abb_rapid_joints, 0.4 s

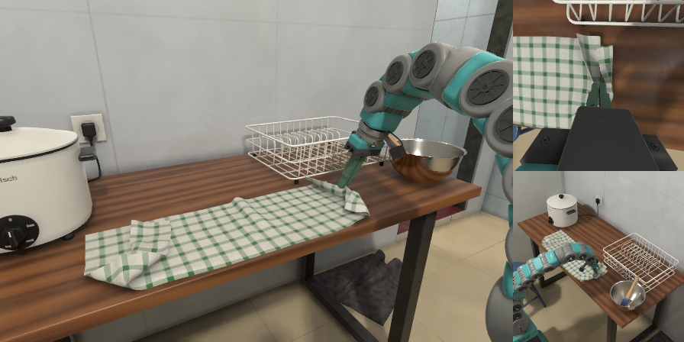R joints 3 6 13 13 -13 30 -16, 599 -176 43, 34 12 -93, 0 -99 -13, 2. Torso joints 182. Camera 61 345 341, 84 -42 -34, -45 -89 -1
MoveAbsJ [2.8,6.1,13.1,13.0,-12.5,29.7,-16.0], vmax, fine, tool0;
g_MoveTo 2.0;
Set_torso [182.0];

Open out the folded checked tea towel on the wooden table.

MoveAbsJ [2.4,7.2,16.5,11.1,-11.0,31.5,-19.8], vmax, fine, tool0;
g_MoveTo 4.9;
